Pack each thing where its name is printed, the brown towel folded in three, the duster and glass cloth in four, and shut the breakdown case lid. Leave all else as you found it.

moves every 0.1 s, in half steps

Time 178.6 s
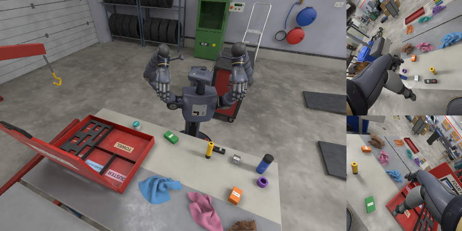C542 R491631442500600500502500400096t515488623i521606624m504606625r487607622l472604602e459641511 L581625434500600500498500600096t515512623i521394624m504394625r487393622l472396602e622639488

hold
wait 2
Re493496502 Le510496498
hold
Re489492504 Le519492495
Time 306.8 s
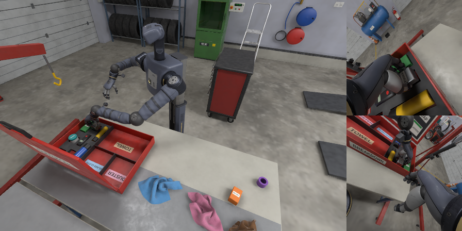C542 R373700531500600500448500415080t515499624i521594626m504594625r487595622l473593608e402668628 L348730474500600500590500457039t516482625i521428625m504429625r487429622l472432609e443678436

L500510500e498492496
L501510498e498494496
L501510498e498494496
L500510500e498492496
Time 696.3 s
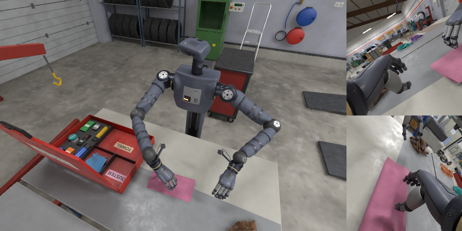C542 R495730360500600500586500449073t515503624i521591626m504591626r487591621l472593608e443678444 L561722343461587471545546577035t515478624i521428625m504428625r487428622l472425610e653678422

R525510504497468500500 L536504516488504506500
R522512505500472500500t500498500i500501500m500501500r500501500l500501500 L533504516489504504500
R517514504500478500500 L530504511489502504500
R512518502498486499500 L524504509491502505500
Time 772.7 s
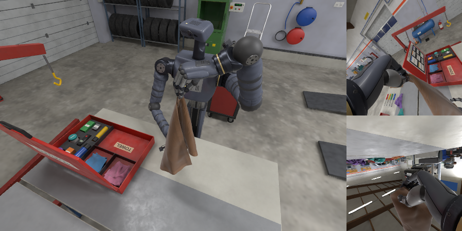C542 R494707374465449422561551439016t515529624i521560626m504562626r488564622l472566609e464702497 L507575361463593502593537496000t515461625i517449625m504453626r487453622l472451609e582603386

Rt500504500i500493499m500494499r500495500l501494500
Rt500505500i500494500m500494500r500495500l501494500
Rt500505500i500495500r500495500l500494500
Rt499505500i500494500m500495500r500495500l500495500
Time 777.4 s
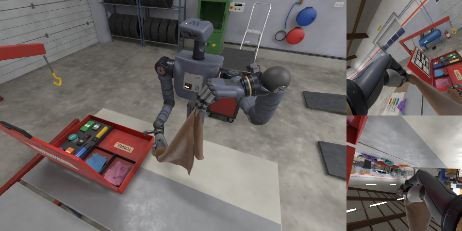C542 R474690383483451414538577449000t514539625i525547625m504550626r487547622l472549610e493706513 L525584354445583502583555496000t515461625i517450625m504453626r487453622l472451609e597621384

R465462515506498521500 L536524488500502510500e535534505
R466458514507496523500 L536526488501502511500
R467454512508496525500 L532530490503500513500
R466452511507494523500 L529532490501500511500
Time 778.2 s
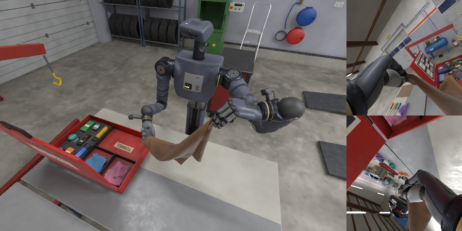C542 R462672388506460409512591461000t514539625i525547625m504550626r487547622l472549610e477706508 L538596349432573503573568496000t515461625i517450625m504453626r487453622l472451609e610639387

R467452509507492523500e421486483 L532534490501502511500
R467450509507492523500 L529532490501500511500
R468450510507492526500e440484472 L529534490501500511500
R472450509506492525500e458486463 L528534491501500511500
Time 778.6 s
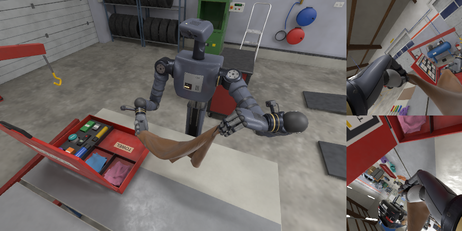C542 R454660390520468407495594467000t514539625i525548625m504550626r487547622l472549610e462703503 L545604347425566504566575497000t515461625i517450625m504453626r487453622l472451609e614647390

R478450505505492522500e471486456 L525536492501500511500
R483450502505492522500e478484451 L522536492500500510500
R484450500504492524500e470480455 L518538494500500510500
R486450501502492523500 L517538495501500511500
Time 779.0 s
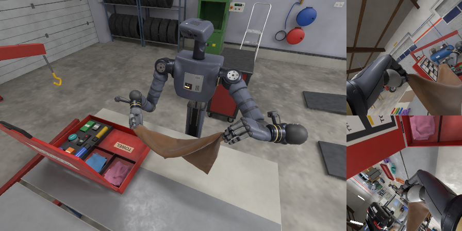C542 R451650390530476408481593469000t513540625i525548625m504550626r487547622l472549610e455699493 L549612345420559503559581497000t515461625i517450625m504453626r487453622l472451609e616655394

R486450501504492521500 L515538497501502511500
R487448503504492521500 L515536497501502508500
R489448501502492523500 L517538495501500508500
R487450500502492523500 L517538495500500510500
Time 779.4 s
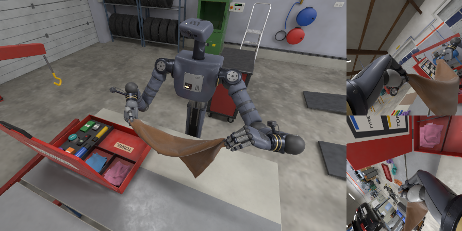C542 R449640391538483409469590470000t513540625i525548625m504550626r487547622l472549610e444691486 L552619344416554504554584497000t515461625i517450625m504453626r487453622l472451609e617662398

R487450500502492523500 L517536495500500510500
R489452501502492520500 L514532496501500508500
R492458501502494517500 L511526496501500506500
R494470501501496511500 L507518498500500503500
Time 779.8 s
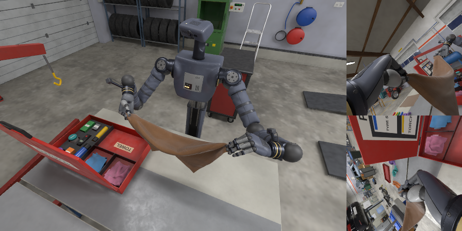C542 R447630391545491411457585470000t513540625i525548625m504550626r487547622l472549610e435683480 L555626343412548504548588497000t515461625i517450625m504453626r487453622l472451609e616668401

R494480501501496508500 L506512499500500503500
L503506500
R499496502
hold
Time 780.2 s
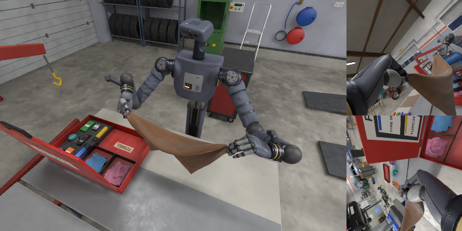C542 R446628391547493412455584469000t513540625i525548625m504550626r487547622l472549610e433680479 L556628343412547504547588497000t515461625i517450625m504453626r487453622l472451609e616669402

hold
hold
hold
hold
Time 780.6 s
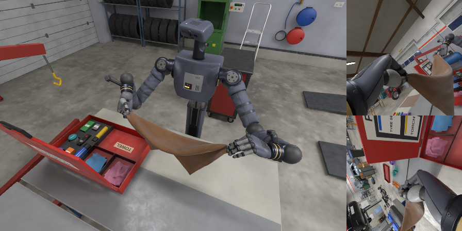C542 R446628391547493412455584469000t513540625i525548625m504550626r487547622l472549610e433680479 L556628343412547504547588497000t515461625i517450625m504453626r487453622l472451609e616669402

hold
hold
hold
hold
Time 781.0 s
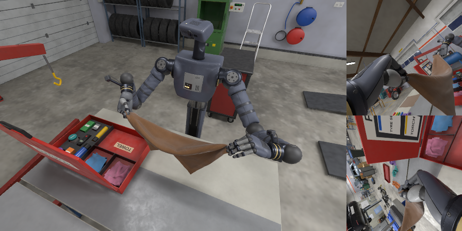C542 R446628391547493412455584469000t513540625i525548625m504550626r487547622l472549610e433680479 L556628343412547504547588497000t515461625i517450625m504453626r487453622l472451609e616669402

hold
hold
hold
hold
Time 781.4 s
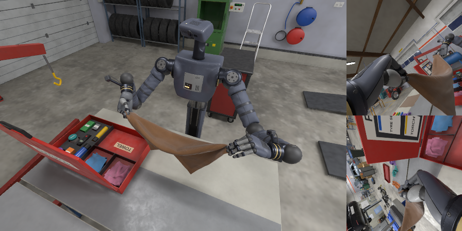C542 R446628391547493412455584469000t513540625i525548625m504550626r487547622l472549610e433680479 L556628343412547504547588497000t515461625i517450625m504453626r487453622l472451609e616669402

hold
R501498498500500503500 L502504501
R503496500499498504500 L504512501
R504492498501496506500 L507524503500498500500
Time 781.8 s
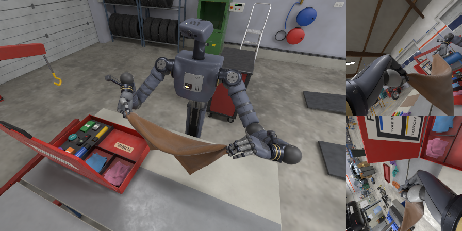C542 R446628391547493412454583469000t513540625i525548625m504550626r487547622l472549610e433680479 L556629343412547504547588497000t515461625i517450625m504453626r487453622l472451609e616669403

R508488496501496508500 L511534506501496498500
R511484493501494514500 L514542508500494497500
R512480492500492516500 L517548508500494497500
R515478491501492518500 L515552507501496496500e520522529
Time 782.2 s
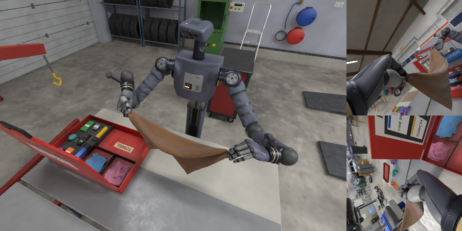C542 R449624389552498414448579467000t513540625i525548625m504550626r487547622l472549610e430676476 L559638344413549500549587499000t515461625i517450625m504453626r487453622l472451609e619674408

R515478491501492521500 L515552507503496497500
R516476490501490521500 L515552507503494497500
R518474491501490521500 L515552510500494497500
R518476491501490521500 L511550512500494497500
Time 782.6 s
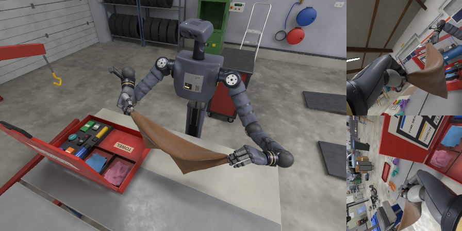C542 R453619387557509419437569463000t513540625i525548625m504550626r487547622l472549610e427669471 L562651346414551497551586503000t515461625i517450625m504453626r487453622l472451609e622679414

R518476491501490521500 L508550512501494496500
R516478490499490520500 L503550513501494496500
R515478491499490520500 L496550515500494497500
R515478491501490521500 L492552517500496497500
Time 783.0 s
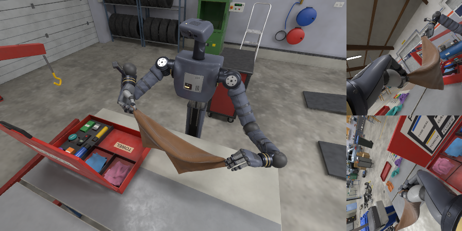C542 R457615385561519423430558458000t513540625i525548625m504550626r487547622l472549610e425662467 L563662349416553493553585505000t515461625i517450625m504453626r487453622l472451609e623685422

R518478491501490521500 L491550518501496496500
R518480491501490521500 L489550517503494497500
R518480491501490521500 L489550517501494496500
R519480489501490521500 L489550520500494497500
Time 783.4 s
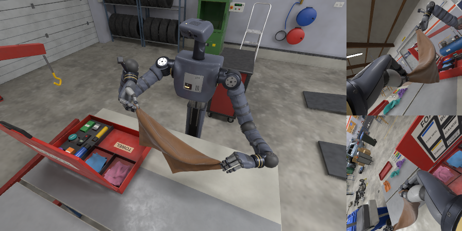C542 R461611383563529428425547453000t513540625i525548625m504550626r487547622l472549610e424655462 L560673352418556490555583508000t515461625i517450625m504453626r487453622l472451609e623690429

R519480489499490520500 L489550520500494497500e501518537
R518482491499490520500 L485550519501494496500
R518482491502490520500 L482546519501494496500
R516482490502490520500 L478542521501494498500
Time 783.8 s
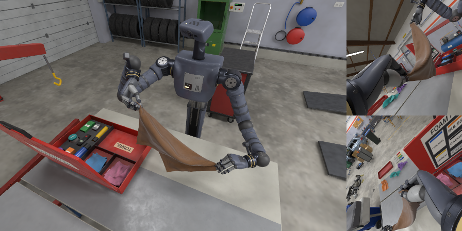C542 R465607381563540433422536448000t513540625i525548625m504550626r487547622l472549610e425649458 L557684356420558486557582511000t515461625i517450625m504453626r487453622l472451609e622694437

R516484490501490521500 L474542523501494498500
R518486491501490521500 L471542523500494497500
R518486491499490520500 L471540523501494496500
R519488489499490520500 L470538522501494496500
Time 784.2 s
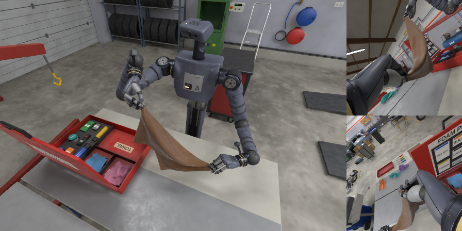C542 R468605379561550438422523442000t513541625i525548625m504550626r487547622l472549610e425642455 L551693361422560483558580514000t515461625i517450625m504453626r487453622l472451609e619698444

R519486489501490521500 L468540523
R518486491501490521500 L470540525500496497500
R518488491501490521500 L471540523500494497500
R519488492499490520500 L468538523501494496500
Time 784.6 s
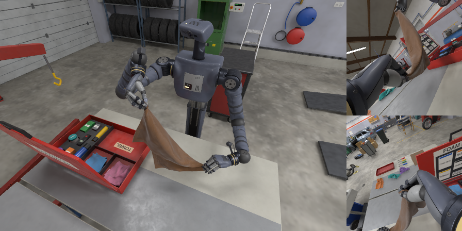C542 R472603377557560443424511436000t513541625i525548625m504550626r487547622l472549610e427636452 L544702366424561480559579517000t515461625i517450625m504453626r487453622l472451609e615701451

R520490491499490520500 L464534522503494497500
R519490489501492521500 L461530523501494498500
R519490489501492521500 L460526524500494497500
R519492489501490521500 L459524526500494497500
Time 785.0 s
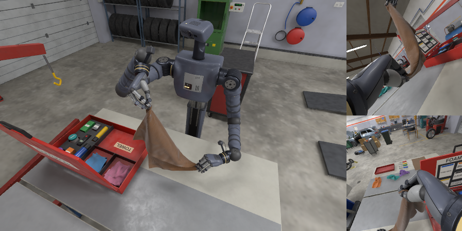C542 R476601374550569447428500431000t513541625i525548625m504551626r487547622l472549610e429631449 L536709371426563477560577520000t515461625i517450625m504453626r487453622l472451609e611703457

R519492492501490521500e506472492 L457524524500494497500
R518492491499490520500e505472494 L457524524501494496500e484504523
R518494491499490520500 L457524524501494496500e496504517
R518494491501490518500 L456524523e503504513
